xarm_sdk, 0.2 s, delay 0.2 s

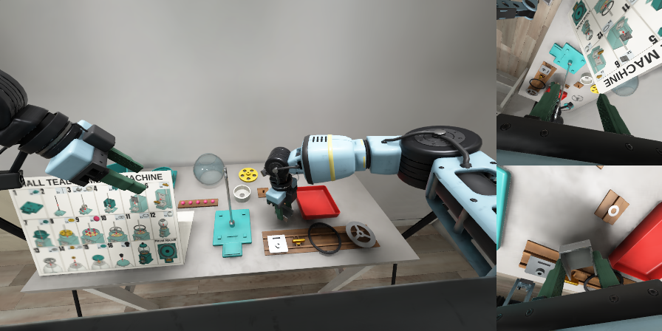R 429 -162 61, -19 -18 -97, 68 -73 0, 43. L 375 210 324, 20 -43 -88, 91 42 0, 60. Base. Camera 112 -7 577, 74 -6 -67, -8 -100 0
right.set_servo_cartesian([428.6, -161.6, 61.1, 179.8, 15.0, 42.7])
right.set_gripper_position(335)
left.set_servo_cartesian([375.2, 210.2, 324.0, -180.0, 27.9, 114.8])
left.set_gripper_position(465)
base.move(0.0, 0.0, 0.0)

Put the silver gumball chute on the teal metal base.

right.set_servo_cartesian([413.0, -159.1, 66.7, 180.1, 15.2, 59.2])
right.set_gripper_position(233)
left.set_servo_cartesian([375.2, 210.2, 324.1, -180.0, 27.9, 114.8])
